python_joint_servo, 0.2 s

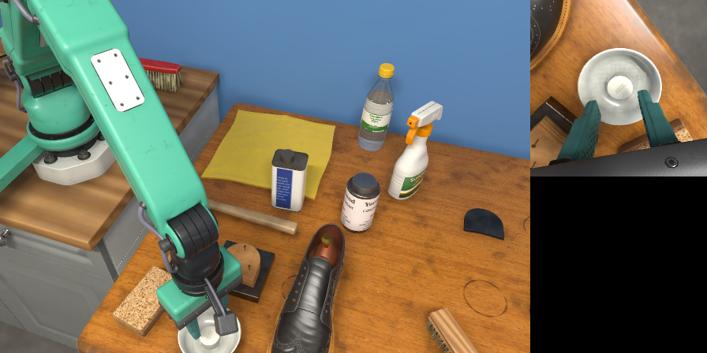R joints 32 41 97 42 -3, 419 -258 876, 0 0 -100, -48 -88 0, 41. Camera 604 -533 1498, -23 67 -70, 95 32 0
arm.servo_j([0.552, 0.710, 1.698, 0.735, -0.048])
arm.gripper.move(0.041)

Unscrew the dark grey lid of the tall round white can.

arm.servo_j([0.537, 0.676, 1.696, 0.771, -0.029])
